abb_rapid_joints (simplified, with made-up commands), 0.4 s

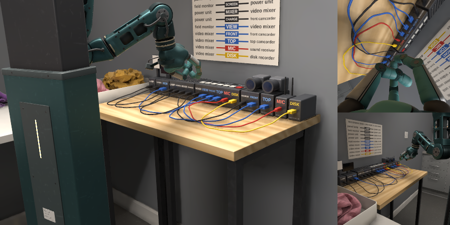R joints 46 -18 137 6 -110 -30, 329 -154 146, 75 -18 -64, 62 -15 77, 16, tips 0 29 104, 9 5 152, -9 5 152. Torso joints 773. Base. Camera -724 -786 355, 79 55 -26, 56 -83 -5
MoveAbsJ [45.7,-18.1,137.2,5.9,-110.4,-29.7], v10, fine, tool0;
g_MoveTo 16.0;
Set_thumb [0.0,28.6,104.2];
Set_index [8.6,4.9,152.0];
Set_middle [-9.0,5.2,152.4];
Set_torso [772.5];
Set_base [0.0,0.0,0.0];

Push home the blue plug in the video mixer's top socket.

MoveAbsJ [37.7,-14.2,133.7,4.3,-110.9,-22.3], v80, fine, tool0;
g_MoveTo 16.2;
Set_thumb [0.0,29.2,103.5];
Set_index [8.5,4.9,152.1];
Set_middle [-9.2,4.7,152.4];
Set_base [0.3,0.0,0.0];
